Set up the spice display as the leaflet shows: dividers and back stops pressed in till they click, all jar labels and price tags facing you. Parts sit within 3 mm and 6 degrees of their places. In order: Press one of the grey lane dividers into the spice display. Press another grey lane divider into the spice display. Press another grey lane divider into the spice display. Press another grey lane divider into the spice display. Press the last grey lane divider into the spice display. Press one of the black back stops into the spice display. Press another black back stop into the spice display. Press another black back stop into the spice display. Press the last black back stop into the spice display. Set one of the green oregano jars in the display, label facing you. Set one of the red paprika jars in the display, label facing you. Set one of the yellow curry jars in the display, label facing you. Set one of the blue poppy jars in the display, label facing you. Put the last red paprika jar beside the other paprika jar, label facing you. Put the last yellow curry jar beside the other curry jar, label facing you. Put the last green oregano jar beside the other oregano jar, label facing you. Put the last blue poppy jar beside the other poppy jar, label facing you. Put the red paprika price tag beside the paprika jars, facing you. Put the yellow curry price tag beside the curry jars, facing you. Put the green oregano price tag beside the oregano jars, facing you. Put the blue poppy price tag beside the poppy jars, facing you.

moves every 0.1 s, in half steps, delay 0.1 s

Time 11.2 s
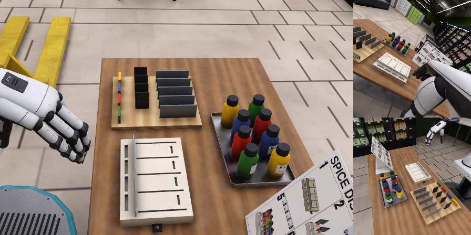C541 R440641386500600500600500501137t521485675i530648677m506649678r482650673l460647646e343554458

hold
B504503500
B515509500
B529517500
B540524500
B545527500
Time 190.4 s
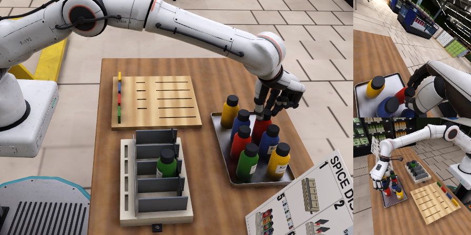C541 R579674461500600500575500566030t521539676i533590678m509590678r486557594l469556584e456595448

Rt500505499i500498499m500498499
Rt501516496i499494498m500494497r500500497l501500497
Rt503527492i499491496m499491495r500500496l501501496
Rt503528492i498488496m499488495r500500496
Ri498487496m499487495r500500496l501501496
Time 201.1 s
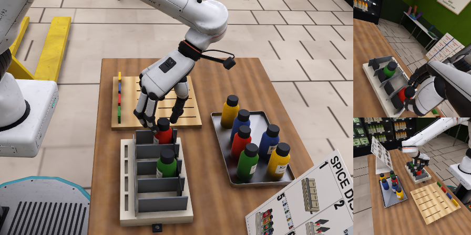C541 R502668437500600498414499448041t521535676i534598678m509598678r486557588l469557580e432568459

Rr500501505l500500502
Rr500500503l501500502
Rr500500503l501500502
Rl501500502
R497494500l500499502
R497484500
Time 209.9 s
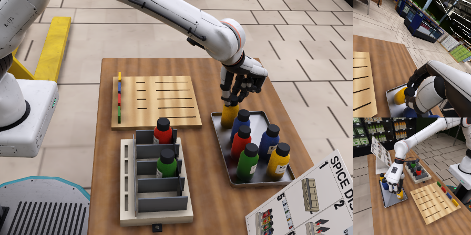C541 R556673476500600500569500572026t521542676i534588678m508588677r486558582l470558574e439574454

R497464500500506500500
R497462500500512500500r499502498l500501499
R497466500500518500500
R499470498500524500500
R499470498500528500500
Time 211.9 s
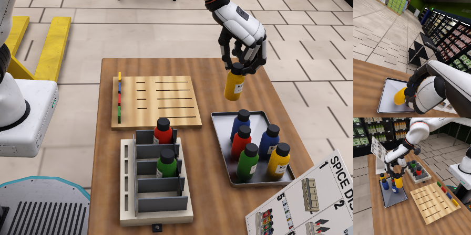C541 R553641470501600502593500464025t521542676i534588678m509588677r486560580l469559572e418560463

R482498469497536502500
R479500468497536502500
R481500467497536502500
R478498467498536501500t504526492r500502499
R479498468498536501500
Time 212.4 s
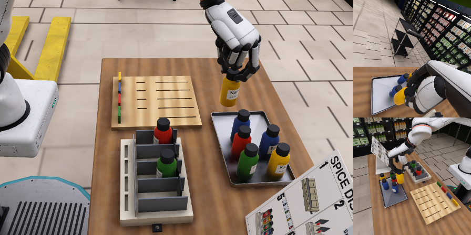C541 R549641462501600501576500435025t521542676i534588678m509588677r486560580l469559572e418560463

R479498468500536503500
R481500467498536504500
R480502465498538504500
R478502467498538501500
R478500467498536501500
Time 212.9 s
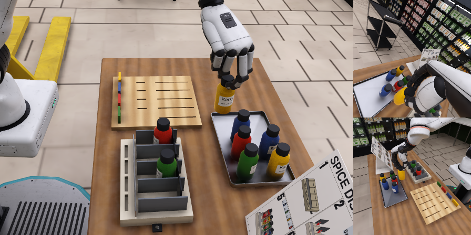C541 R544641453501600501549500413025t522542676i534588678m509588677r486561579l469559572e420561464

R480498465500536503500
R481500467500536503500
R480500465500538503500
R478500464500538503500
R480500465500536503500
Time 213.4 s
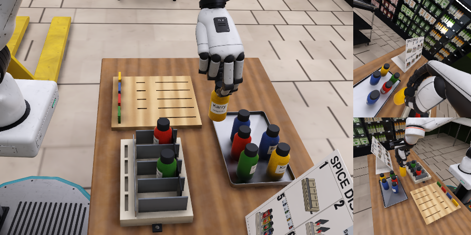C541 R539641444502600501517500401025t522542676i534588678m509588677r486561579l469559572e425563463

R478500467500536503500
R477500465500538503500
R477500465500538503500
R480500465500536503500
R477500465500536503500
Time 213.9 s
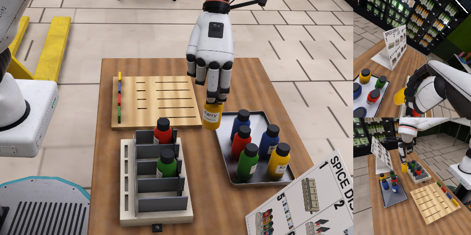C541 R534641435502600500482500402025t522542676i534588678m509588677r486561579l469559572e430567462

R474500465500536503500
R471500467500536503500
R467502472501536502500
R464502474501538502500
R461502477500538503500
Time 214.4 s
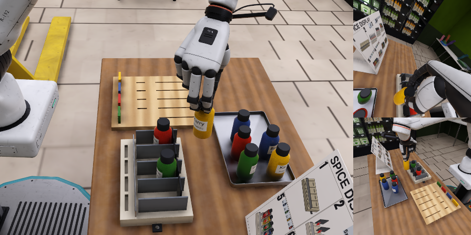C541 R526641427502600500450501413025t522542676i534588678m509588677r486561579l469559572e434569458

R460502480500536503500
R458502486501536502500
R456500490501536502500
R455500493501534502500
R456502495502530503500
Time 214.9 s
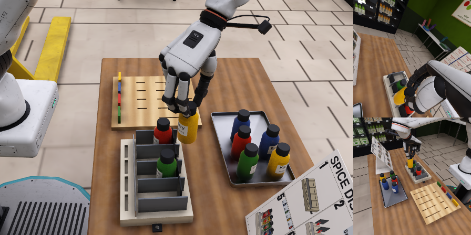C541 R514642423502600499422501437025t522542676i534588678m509588677r486561579l469559572e433568455

R459504495501528504500
R460506497500528503500
R462508498501524502500
R462514496501518502500
R466520495501512502500
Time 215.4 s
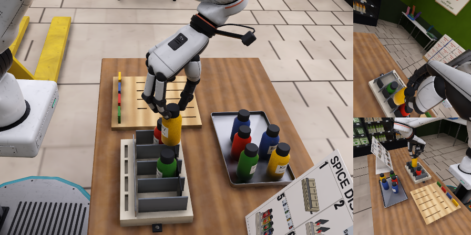C541 R505645422501600499411500455025t522542676i534588678m509588677r486561579l469559572e430566453

R476526498
R487526499501502502500
R496524501
R497520500
R497512500
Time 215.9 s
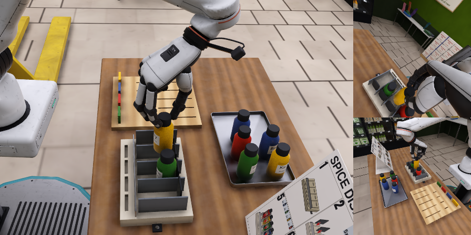C541 R503651422500600499410500456025t522542676i534588678m509588677r486561579l469559572e429566453

hold
hold
hold
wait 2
R498502501
R498508501499502498500
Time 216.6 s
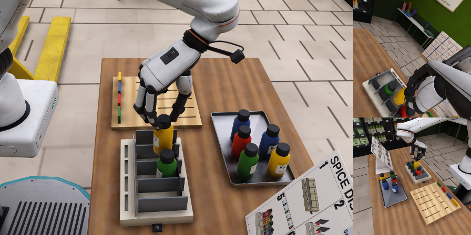C541 R503652422500600499410500456025t522542676i534588678m509588677r486561579l469559572e430566453

R498514501
R498518501
R500522500
R500524500
R500524500
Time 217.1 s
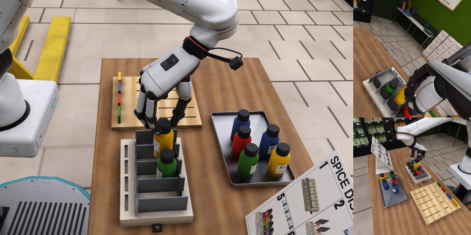C541 R503658422500600498410500457025t522542676i534588678m509588677r486561579l469559572e431567453

R500524500
R502524499
R501522502
R500518500
R498516501
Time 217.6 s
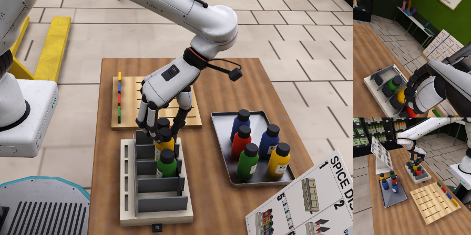C541 R504665423500600498410500457025t522542676i534588678m509588677r486561579l469559572e433569453

R497514500
R497512500
R499506498
R498504501
hold
